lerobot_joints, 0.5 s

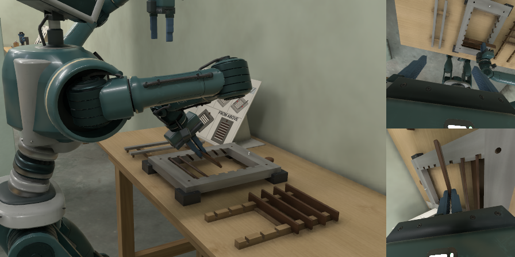R joints 100 19 -113 123 -130 81 23, 430 -36 908, 61 0 -79, -79 0 -61, 6. L joints 131 38 -90 87 124 -115 57, 404 189 1242, 0 0 -100, 0 -100 0, 110. Torso joints 367. Base. Camera -176 -1083 1344, 46 84 -29, 88 -48 1
{"right_j1.pos": 99.6, "right_j2.pos": 19.0, "right_j3.pos": -112.9, "right_j4.pos": 123.1, "right_j5.pos": -130.0, "right_j6.pos": 80.6, "right_j7.pos": 23.2, "right_grip.pos": 5, "left_j1.pos": 131.4, "left_j2.pos": 37.6, "left_j3.pos": -90.5, "left_j4.pos": 86.7, "left_j5.pos": 123.6, "left_j6.pos": -115.3, "left_j7.pos": 56.7, "left_grip.pos": 100, "t1.pos": 366.6, "forward.pos": 0.0, "left.pos": 0.0, "turn_left.pos": 0.0}

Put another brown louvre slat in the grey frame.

{"right_j1.pos": 94.2, "right_j2.pos": 8.6, "right_j3.pos": -117.6, "right_j4.pos": 117.0, "right_j5.pos": -140.4, "right_j6.pos": 84.1, "right_j7.pos": 31.6, "right_grip.pos": 0, "left_j1.pos": 131.2, "left_j2.pos": 37.9, "left_j3.pos": -90.5, "left_j4.pos": 87.3, "left_j5.pos": 123.5, "left_j6.pos": -115.0, "left_j7.pos": 56.9, "left_grip.pos": 100, "t1.pos": 369.5, "forward.pos": -0.1, "left.pos": 0.0, "turn_left.pos": 0.0}
